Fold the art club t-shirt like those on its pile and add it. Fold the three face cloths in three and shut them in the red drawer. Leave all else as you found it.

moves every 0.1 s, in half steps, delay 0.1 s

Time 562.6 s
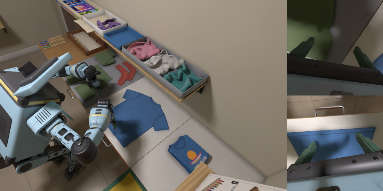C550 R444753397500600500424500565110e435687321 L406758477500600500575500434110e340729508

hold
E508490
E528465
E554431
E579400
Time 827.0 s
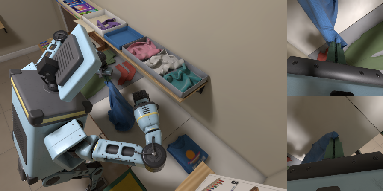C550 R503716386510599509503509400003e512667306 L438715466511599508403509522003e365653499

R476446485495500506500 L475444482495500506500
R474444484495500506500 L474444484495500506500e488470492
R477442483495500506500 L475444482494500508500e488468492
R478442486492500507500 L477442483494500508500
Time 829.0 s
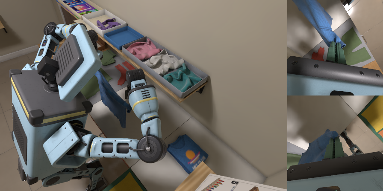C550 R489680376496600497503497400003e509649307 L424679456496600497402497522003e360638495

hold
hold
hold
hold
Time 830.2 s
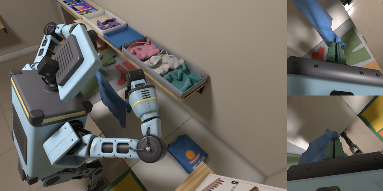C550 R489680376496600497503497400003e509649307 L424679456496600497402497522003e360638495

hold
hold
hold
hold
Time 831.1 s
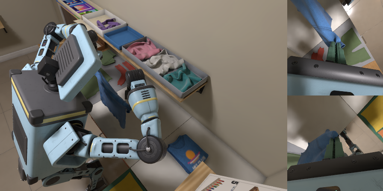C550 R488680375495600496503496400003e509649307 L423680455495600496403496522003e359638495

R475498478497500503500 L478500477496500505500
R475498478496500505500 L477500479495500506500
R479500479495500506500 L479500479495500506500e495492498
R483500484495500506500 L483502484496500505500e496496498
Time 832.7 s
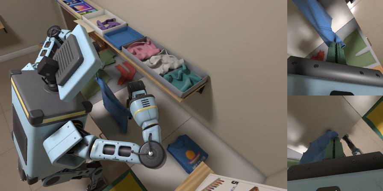C550 R491698377498600498502498400003e510657304 L426698456498600498403498522003e361645498

R530528520505500494500 L529528522505500494500
R528530520505500494500 L530530520507500494500
R527530519505500494500 L529532518507500494500
R525530518505500494500 L526532516505500494500
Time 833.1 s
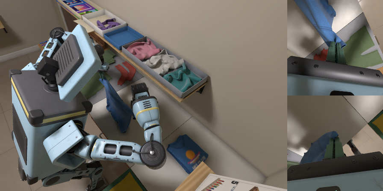C550 R498704381502600502503502400003e511660305 L432705461502600502403501522003e364648498

R523530517506500492500 L523530517505500494500
R523530517506500492500e501506503 L523530517506500492500
R523532517505500494500 L523530517506500492500e506506501
R521532516505500494500 L523532517505500494500
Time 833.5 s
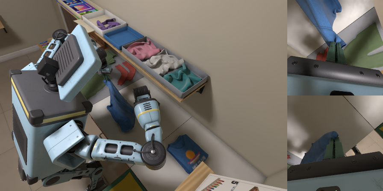C550 R503711385508600506503506400003e512663306 L438711464507600506403506523003e366652499

R521534516505500494500 L524534515505500494500
R524536515508500493500 L524536515505500494500
R524534515508500493500 L526532516506500492500
R524532515505500494500 L525530518506500492500
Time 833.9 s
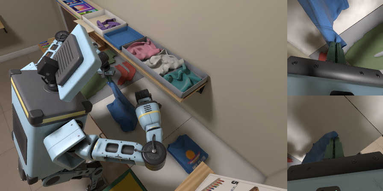C550 R508719389512599511503510401003e512665307 L443719468512599510403509523003e369654499

R523532517505500494500 L525530518506500492500
R525532518506500492500 L524532520505500494500
R526532516506500492500 L525532518505500494500
R526532516508500493500 L523532517506500492500
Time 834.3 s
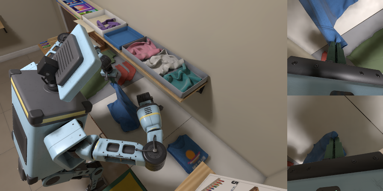C550 R513726392518597514504514401003e512669308 L448726472517598514404513523003e371658499

R526532516508500493500 L524534515507500490500
R527530517506500492500 L523534517509500491500e512514499
R527530519506500492500 L525532518508500493500e512510499
R523530517508500493500 L525528518506500492500e512510497
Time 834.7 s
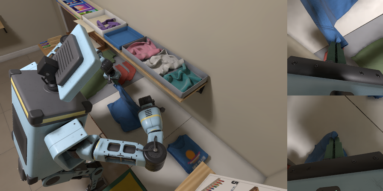C550 R519732396523596519504518402003e513673309 L453733476523595519405518524003e374662499

R522528514508500493500 L524526515506500492500e509516500
R520524514505500494500 L520524514505500494500e509518500
R517524512504500495500 L517526512504500495500e506516501
R516516514505500494500 L518516513505500494500
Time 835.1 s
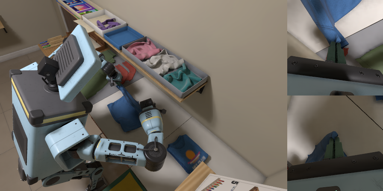C550 R524738399528593523505522403003e513676310 L458739479527594523406521525003e376665499

R513518510504500495500 L513516510504500495500
R511512509504500495500 L512512508502500495500
R508510506 L508510506502500496500
L505506504
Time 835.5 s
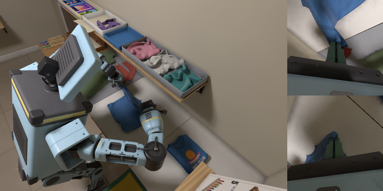C550 R526742402531592526506525403003e513678311 L461742481531592525406524525003e378667498

R502502501
Re500492500 L500500500501500498500
hold
R500498500501500498500
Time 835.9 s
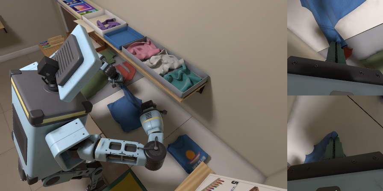C550 R527742402531592526506525403003e513678312 L462742481531591526407525525003e378668498

hold
hold
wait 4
R502508501499500502500 L502506501499500502500
R503516503 L505516502
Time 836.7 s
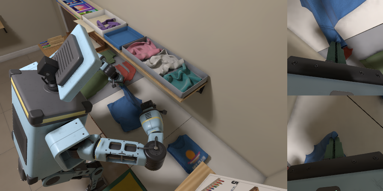C550 R527742402532591526506525403003e513677312 L461743481531591526407525525003e378668498

R506524507498498504500 L507524503498500504500
R507528508496498505500 L506530505496500505500
R509530509496500505500 L506532507496500505500
R509532509497500503500 L507530510497500503500
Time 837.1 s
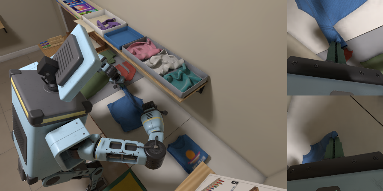C550 R528747403529593524506523403003e513679314 L463747482529593524406523525003e380670497

R509532509496500505500 L507530510496500505500
R507532508496500505500 L507530508496500505500
R509532509495500506500 L507532508495500506500
R509532509495500506500 L507530510495500506500
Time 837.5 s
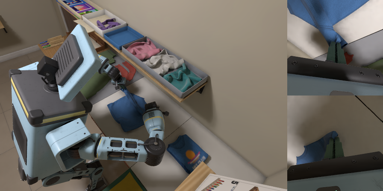C550 R530754405526594521506520402003e513682318 L464754484526594521405520524003e382674497

R509532509495500506500 L507530510495500506500
R507532508495500506500 L507530510495500506500
R506524507495500506500 L507524508495500506500
R505516504496500505500 L504518506
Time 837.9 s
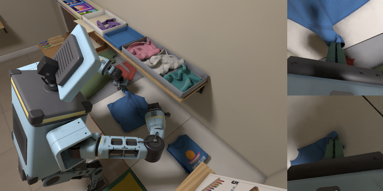C550 R532761406521596517504517401003e513686324 L466761486520596517404516523003e385678495

R502508501 L502510505499500502500
L499504502
hold
R500500500
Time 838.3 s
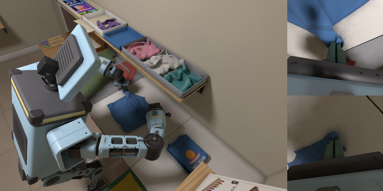C550 R532763407519597515504515401003e512687326 L466763487518597516404514523003e387680494

R501500503 L502500501
R507500508503500499500 L506500505501500498500e505494498
R512500512504500495500 L513500510502500495500
R518500519506500492500 L520498520506500492500
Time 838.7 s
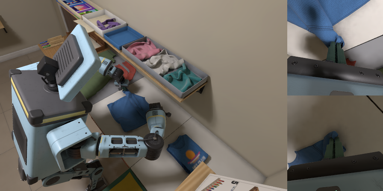C550 R533763408519597516504515401003e512687326 L467763487519597516404515523003e387679494

R522500523509500491500e500498511 L522500523509500491500
R524500524509500491500 L524500524509500489500
R526500525509500491500 L524500524508500488500
R526502525509500491500 L524500524507500490500
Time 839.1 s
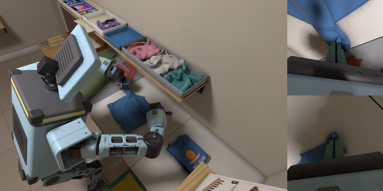C550 R537763412525595521505520402003e512687328 L471763492525594521405520524003e388680493

R524502524507500490500 L525502522506500492500
R523502521507500490500 L525504522508500493500
R521502522506500492500 L523504521508500493500
R519504517505500494500 L520504520506500492500
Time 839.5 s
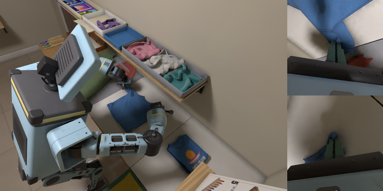C550 R543764417531591526507525403003e512688331 L477764497531591526407525525003e390682492

R516504514505500494500 L515502516505500494500
R508502506
L502500501
hold
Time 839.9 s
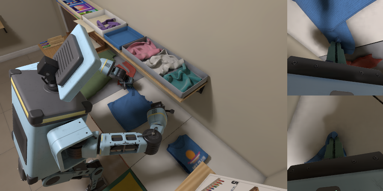C550 R546764420535589529508528404003e511690333 L480764500535589529408528526003e391683492

hold
hold
R500504500499500502500 L502504501497500501500
R500506500498500504500 L501506503497500503500
R499510502498500505500 L502508501496500505500
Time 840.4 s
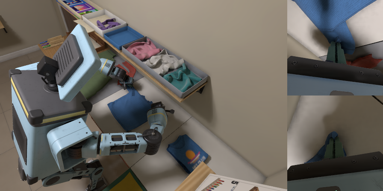C550 R546764420535589528508528404003e511690333 L480764500535589528407527526003e391683491

R500510500495500506500 L502508501496500505500
R500508500495500506500 L500508500495500506500
R500504500495500506515 L497506501495500506515
R501502498496500505509 L497502501496500505510
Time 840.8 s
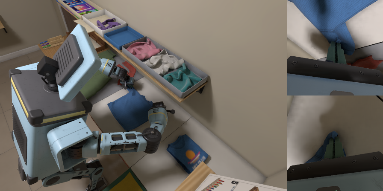C550 R546766420531592526506525403003e511690336 L480766500531592525406525525003e393684490

R502500495499500502512 L497498503497500501514
R503496493 L495494502500500500500
R501492492500500500515 L494492504500500500510
R499484493 L492486503501500498500
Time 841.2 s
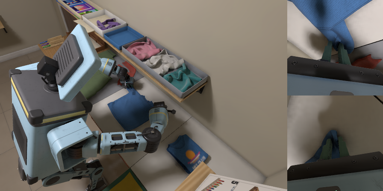C550 R546766419529593524506524403024e511690336 L479766500529593524406523525018e392684490

R495476491501500498500 L491478500e489478510
R492466490503500497500e508478477 L487466494503500497500
R489462486 L484458491
R483464484501496498500 L480462486500504500500
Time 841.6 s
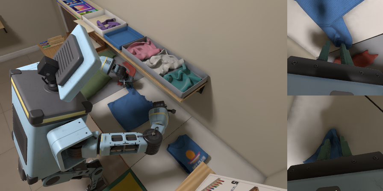C550 R545762418530592525506524403027e512687332 L477761500531592525406524525028e390680493

R475476482497492501507 L478472481499508502506
R465482480494488504500 L475482473499512506500
R453486477491484505500 L469484466496516509500
R442488478491482505500 L463488457495516511500
